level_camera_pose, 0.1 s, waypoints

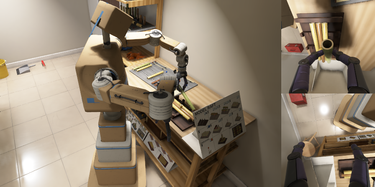R 127 806 732, -4 100 -4, -38 3 92, 126, tips 0 -74 146, 0 74 147. L 312 839 1163, 6 96 -27, 83 10 54, 18, tips 0 17 146, 0 -17 146. Base. Camera 1010, 0 60 80, 100 -1 0
R532702433496600496462503592126t500500500i500500500 L578710541506596473583510554018t500500500i500500500 B500500500

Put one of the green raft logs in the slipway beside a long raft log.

R532702433496600496461503592126 L578711541509595469583510555002t500485494i500521491 B500500499
